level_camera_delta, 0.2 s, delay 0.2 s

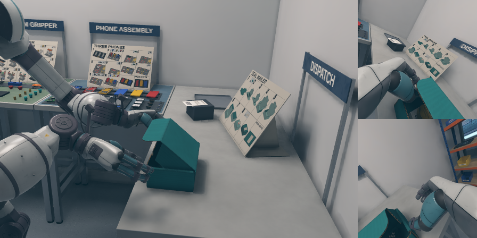R -92 482 864, 79 50 36, 43 -3 -90, 63, tips 21 17 153, 30 99 154, 6 100 155. L -21 494 1142, 82 45 -36, -41 0 -91, 0, tips 23 -48 153, 31 -67 154, 6 -65 154. Base. Camera 1447, 1 36 93, 100 -4 0

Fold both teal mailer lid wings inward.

R515463528480475516501t500499500i500500500m500501500 L501501501500500500500t501474489i497516493m500506497 B500500500
